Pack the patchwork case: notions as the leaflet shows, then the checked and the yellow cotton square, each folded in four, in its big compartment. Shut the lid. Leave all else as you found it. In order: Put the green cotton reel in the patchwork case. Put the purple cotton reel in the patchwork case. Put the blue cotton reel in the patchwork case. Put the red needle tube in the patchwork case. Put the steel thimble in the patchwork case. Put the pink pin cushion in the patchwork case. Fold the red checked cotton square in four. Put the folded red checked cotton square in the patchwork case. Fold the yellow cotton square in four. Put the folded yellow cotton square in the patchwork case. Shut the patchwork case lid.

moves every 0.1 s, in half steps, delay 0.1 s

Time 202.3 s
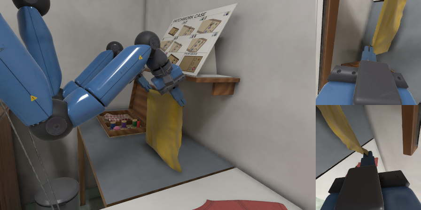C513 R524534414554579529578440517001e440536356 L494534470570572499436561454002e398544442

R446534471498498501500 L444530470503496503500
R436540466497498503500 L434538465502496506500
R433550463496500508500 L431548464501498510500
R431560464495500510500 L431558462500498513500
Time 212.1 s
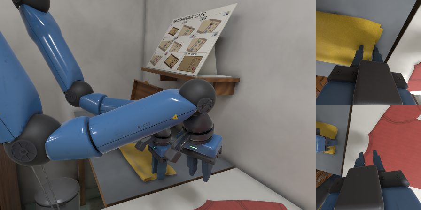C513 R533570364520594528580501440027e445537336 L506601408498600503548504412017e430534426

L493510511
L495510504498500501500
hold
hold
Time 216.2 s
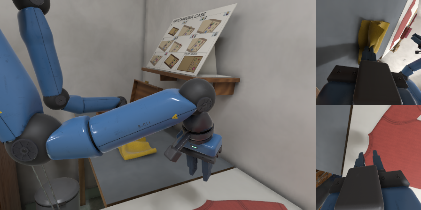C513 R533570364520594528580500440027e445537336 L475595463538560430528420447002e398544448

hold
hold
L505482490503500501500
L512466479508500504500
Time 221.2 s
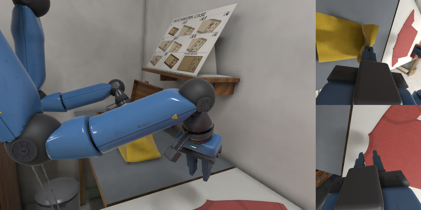C513 R533570364520594528580501440027e445537336 L486580442554576465538441429002e380545434

L477528539480496485500
L481528532483498487500
L484530528484500490500
L486532528485500492500
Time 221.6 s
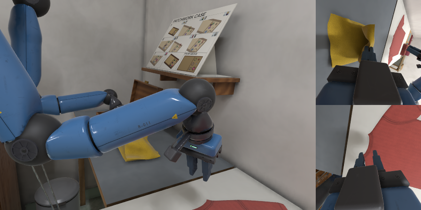C513 R533570364520594528580501440027e445537336 L481586450562565456532428439002e379545431

L485532526487500492500
L487532523487500492500
L490526520488500496500
L492516515492500496500
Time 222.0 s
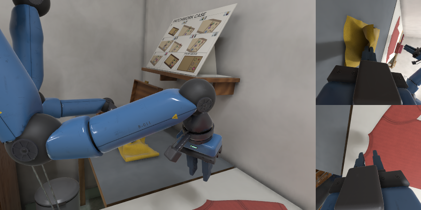C513 R533570364520594528580501440027e445537336 L479593455566556450528420447002e382545432

L496508506
L498502501
hold
hold
hold
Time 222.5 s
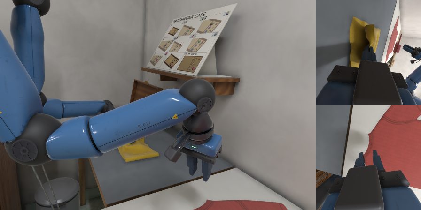C513 R533570364520594528580501440027e445537336 L478594456566555449527419448002e382545432

L500500500498500501528
hold
hold
hold
hold
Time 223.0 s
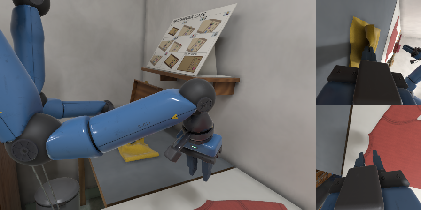C513 R533570364520594528580501440027e445537336 L478594456566555449527419448010e383545432

hold
hold
hold
L491490505
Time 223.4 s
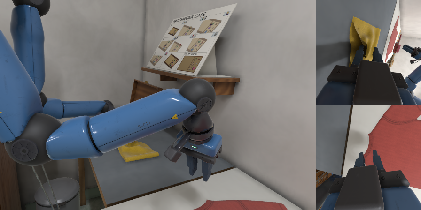C513 R533570364520594528580501440027e445537336 L478594456566555449527419448030e383545432

L479476513
L471466516503502501500
L470464510509508503500
L480472496515514508500
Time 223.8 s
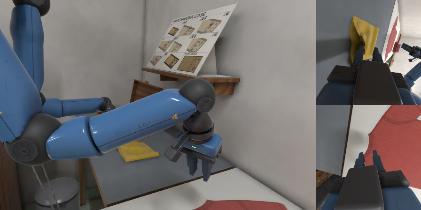C513 R533570364520594528580501440027e445537336 L473588459565556449527420446030e381545430

L493488479520520510500
L503498470525524511500
L504502467525524513500
L504502467525524513500
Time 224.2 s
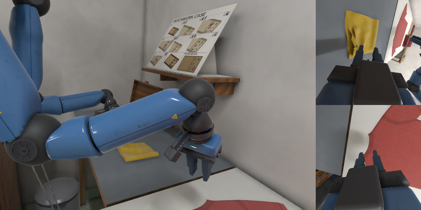C513 R533570364520594528580501440027e445537336 L472586454552570450523433430030e381545431

L505500469525526511500
L503500470525526511500
L503500470525524511500
L503500470525524511500
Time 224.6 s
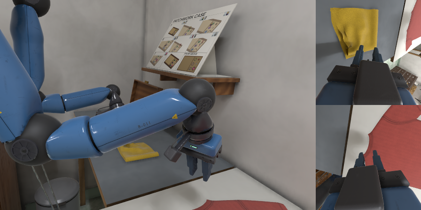C513 R533570364520594528580500440027e445537336 L473586447536583457514450415030e382545434

L505498469525524511500
L505498471525524513500
L503500472525524513500
L503500472525524511500
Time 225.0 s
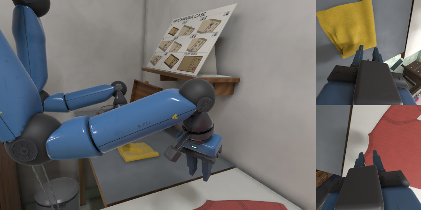C513 R533570364520594528580500440027e445537336 L474586440521593469501468405030e387545437

L503498472525524511500
L505498471525524513500
L505498471525524513500
L505496475522522510500
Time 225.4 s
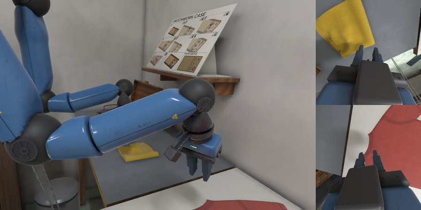C513 R533570364520594528580500440027e445537336 L475586434508599486484487402030e393545437

L504496480520518508500
L501498485513514508500
L501498491508508504500
L501500496503504501500
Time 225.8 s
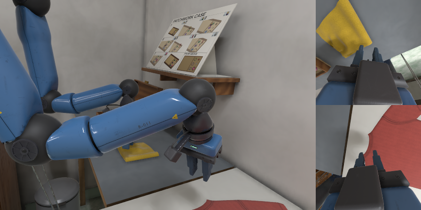C513 R533570364520594528580501440027e445537336 L476586430500600498473498404030e398545436

L501500497503502501500
hold
hold
hold
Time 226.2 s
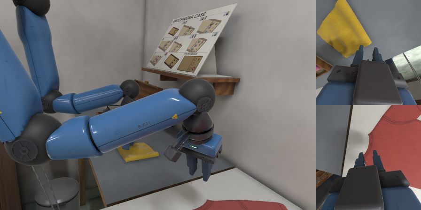C513 R533570364520594528580501440027e445537336 L476586429500600500471500404030e398545436

hold
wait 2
L499520503502502499525
L500542506506504498500
L500550506506504498500
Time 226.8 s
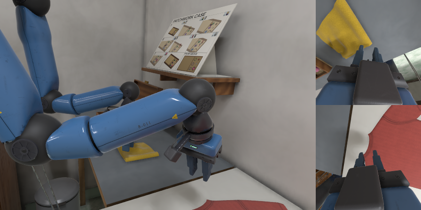C513 R533570364520594528580501440027e445537336 L476590430500600502470502405030e397545436

L499548504
L499540503
L500532500
L500524500
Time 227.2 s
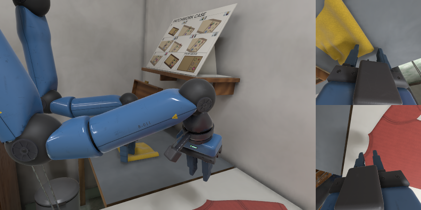C513 R533570364520594528580500440027e445537336 L476600430501600503469503405055e396545436

L500518500
L500510500
L500510500500500500500
hold
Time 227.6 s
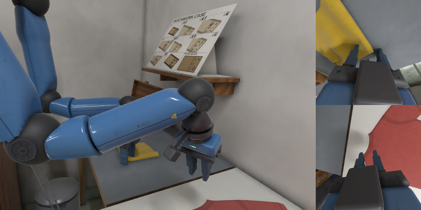C513 R532569364520594528580500440027e445537336 L476601430501600503469504405055e396545436

hold
L501510510500500500460
L504510520500500500460
L509510527501500502460
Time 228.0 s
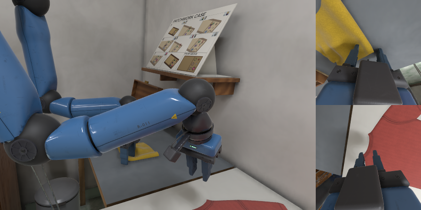C513 R532570363520594528580501440027e445537336 L476601432501600503469503405055e396545436

L509510529
L507510523500500500460
L505512515500500500490
L500512506498500501491
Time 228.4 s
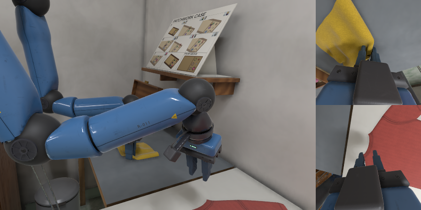C513 R532569364520594528580500440027e445537336 L478601437501600504469504405016e398545437

L499512503500500500492
hold
hold
R501500502
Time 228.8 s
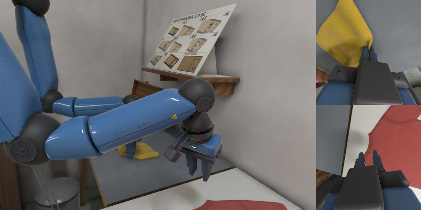C513 R532569364520594528580500440027e445537336 L478601437502600504469505405007e398545437

hold
hold
hold
L498500501504500501500
L499486503510500497500
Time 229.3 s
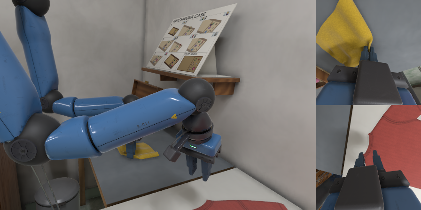C513 R532570364520594528580500440027e445537336 L478601437502600506469506405006e397545436

L502460506508500493495
L502438512508500491500
L503426516504500488500
L503420522503500484500
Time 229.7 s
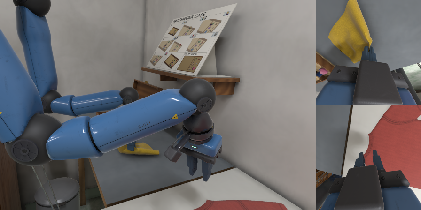C513 R533570364520594528580501440027e445537336 L479588439509599511470513406003e395545436

L500416532503500482500
L497416543503502482500
L497418554505502482500
L493418561505500482500
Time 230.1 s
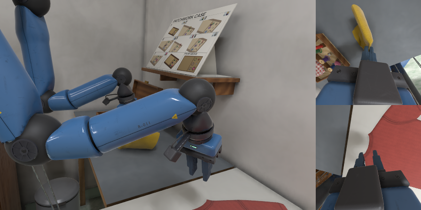C513 R533570364520594528580501440027e445537336 L478570449523596513472520406003e392545437

L490418564506500481500
L490420566506500481500
L490422566506500481500
L491424564505500484500
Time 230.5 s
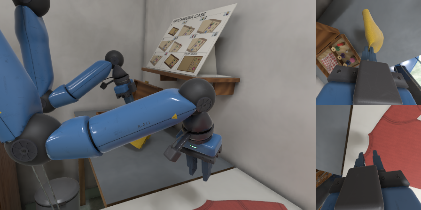C513 R533570364520594528580501440027e445537336 L476552463537591517475527407003e392545438

L493434555506500485500
L495450542504500486500
L495468525503500489500
L497484511504500492500
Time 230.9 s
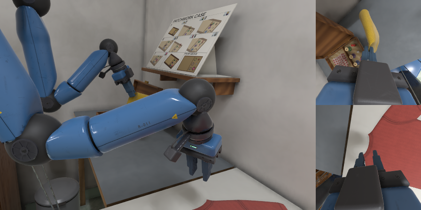C513 R533570364520594528580501440027e445537336 L475540473546587519477532408003e394545440

L499494504
hold
hold
hold
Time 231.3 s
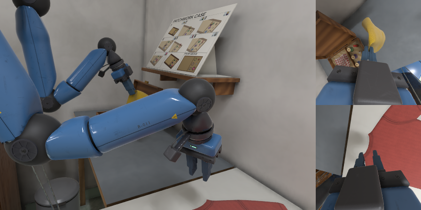C513 R533570364520594528580501440027e445537336 L475539473547586520478533408003e394545440

hold
hold
hold
hold
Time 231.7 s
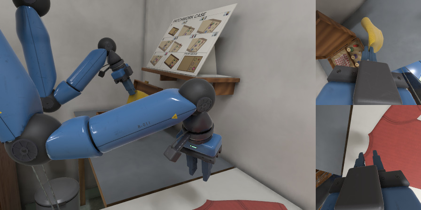C513 R533570364520594528580501440027e445537336 L475539473547586520478533408003e394545440

hold
hold
hold
hold
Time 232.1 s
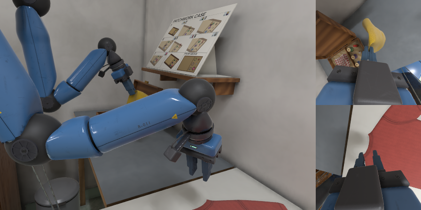C513 R533570364520594528580501440027e445537336 L475539473547586520478533408003e394545440

hold
hold
hold
hold
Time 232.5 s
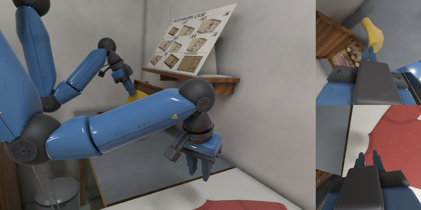C513 R533570364520594528580501440027e445537336 L475539473547586520478533408003e394545440

hold
hold
hold
hold
hold
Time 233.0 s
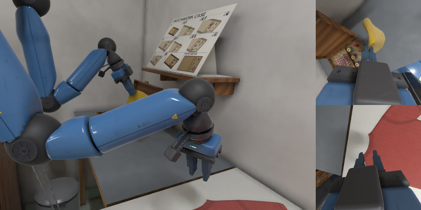C513 R533570364520594528580501440027e445537336 L475539473547586520478533408003e394545440

hold
hold
hold
hold
L492500520503498497500
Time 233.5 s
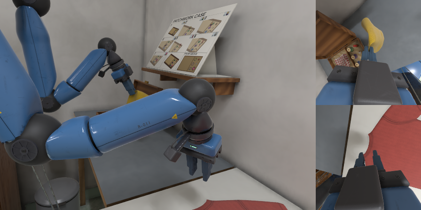C513 R533570364520594528580501440027e445537336 L475539473547586520478533408003e394545440

L483498544508498498500
L476496567511496501500
L469496584513494506500
L465496593514494510500
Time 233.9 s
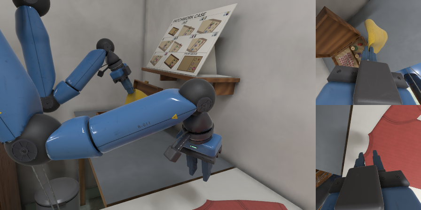C513 R532570364520594528580501440027e445537336 L470539484547585526480538410003e394545441

L465496598513494513500
L465496598513494513500
L467496597511494513500
L468498597509496514500
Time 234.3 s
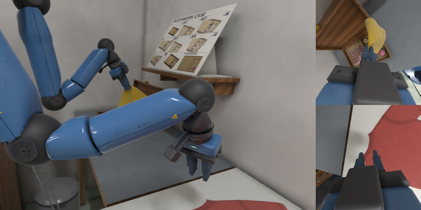C513 R533570364520594528580501440027e445537336 L463538506538586535480544413003e399544448

L471502598509498514500
L474506599507500515500
L475510599505500515500
L479512597503502516500
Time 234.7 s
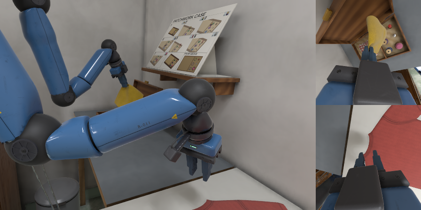C513 R533570364520594528580501440027e445537336 L456539528528588539475546415003e404541459

L481514597503504516500
L485516595501504515500
L487520597500506513500
L487520597499506509500
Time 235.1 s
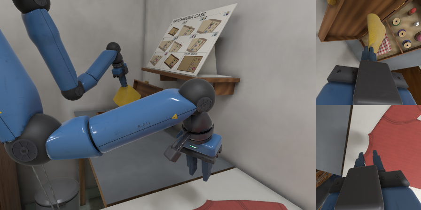C513 R533570364520594528580501440027e445537336 L452543549519590538468543416003e408535472

L487520595500506506500
L488518592501506504500
L489518588501506502500
L491514570500506500500
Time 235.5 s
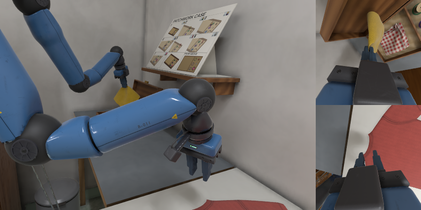C513 R533570364520594528580501440027e445537336 L449548570517591537462540417003e409528485

L495510548
L499504528503502501500
L500500513
hold
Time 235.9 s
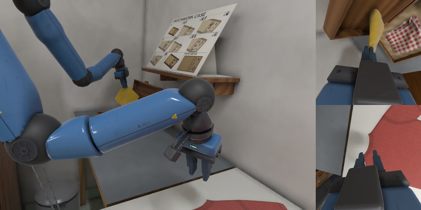C513 R533570364520594528580500440027e445537336 L448550580518591536459540418003e409525490

hold
hold
hold
hold
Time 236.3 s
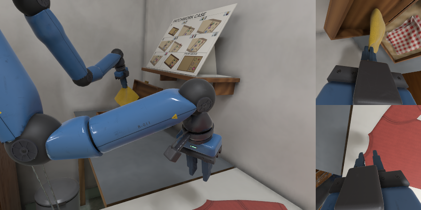C513 R533570364520594528580501440027e445537336 L448550580518591537459541418003e409525490

hold
hold
hold
hold
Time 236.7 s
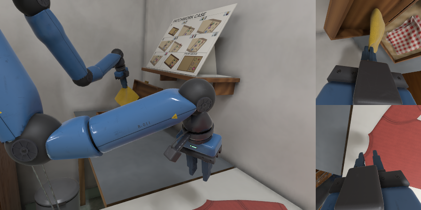C513 R533570364520594528580501440027e445537336 L448550580518591537459541418003e409525490

hold
hold
L496512489500496500500
L491526473500494500500
L488530462502490499500
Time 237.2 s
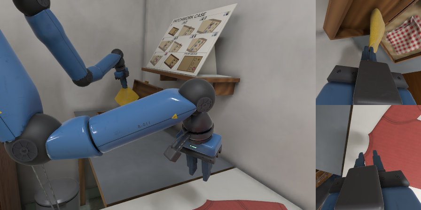C513 R533570364520594528580500440027e445537336 L448552578517591537461540417003e408528486

L485528454501488497500
L484528446503488497500
L483530442506488498500
L483534442506490498500
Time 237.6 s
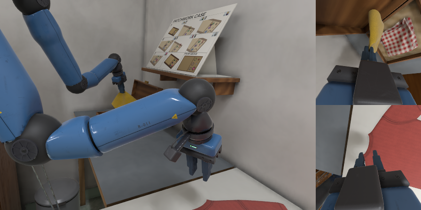C513 R533570364520594528580500440027e445537336 L444559567515590540469543415003e404536474

L486538444508490498500
L487542447510490499500
L486544450511492496500
L486544452513494496500
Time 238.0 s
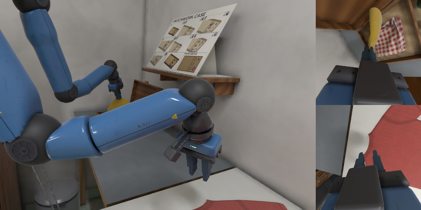C513 R533570364520594528580501440027e445537336 L441567555513587547476549416003e398542458

L488546456514494498500
L489546459513494496500
L489546461513496496500
L491544465512498498500
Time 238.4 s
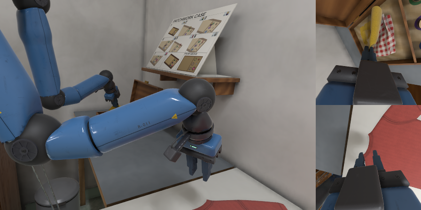C513 R533570364520594528580501440027e445537336 L439578545513581557482558421003e391545442

L492540469512498498500
L491538471511498496500
L491536473510500497500
L493530479508500498500
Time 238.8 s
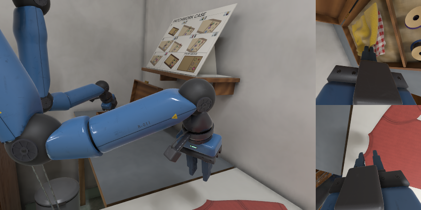C513 R533570364520594528580501440027e445537336 L437587539514576564484565426003e385545433

L497520484506500498500
L499512490
hold
hold
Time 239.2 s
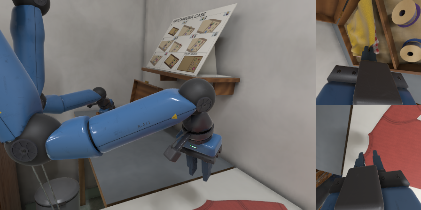C513 R533570364520594528580501440027e445537336 L436591536515574566484568428003e383545430

hold
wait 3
L501498502
L502500508 B498498500
L506500511 B496496500
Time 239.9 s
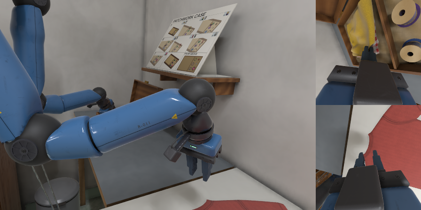C513 R532570364520594528580501440027e445537336 L436591536515574566484567428003e383545431

L508498512502500499500 B494494500
L511496515 B493492499
L513498519 B492491499
L513498521 B491490500
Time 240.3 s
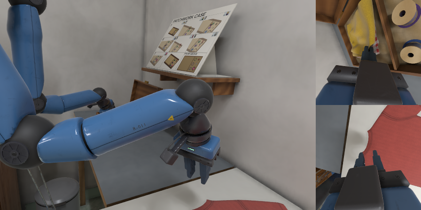C513 R530570359520594528580500440027e442537332 L436591536515573566484568428003e383545430

L514500525 B491489500
L514500525 B491489500
L514498523 B491490500
L513500521 B491491500
